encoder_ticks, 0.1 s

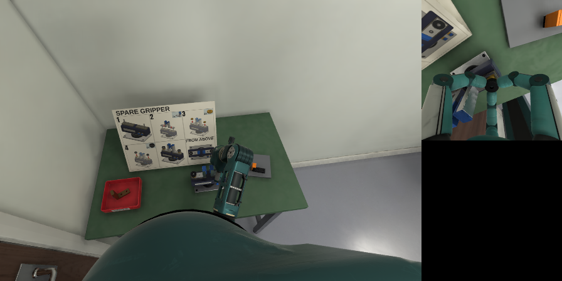R joints 37 9 102 32 -85 130, 421 -183 90, 0 0 -100, -95 -31 0, 20, tips 0 -19 135, 17 10 135, -14 8 135. Torso joints 811. Base. Camera 97 -23 845, 54 -18 -82, -32 -95 0
2469,2145,3205,2413,1076,3524,20,0,-19,135,17,10,135,-14,8,135,811,0,0,2048

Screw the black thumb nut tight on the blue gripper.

2469,2144,3205,2412,1077,3526,23,0,-22,135,19,11,135,-17,10,134,811,0,0,2048
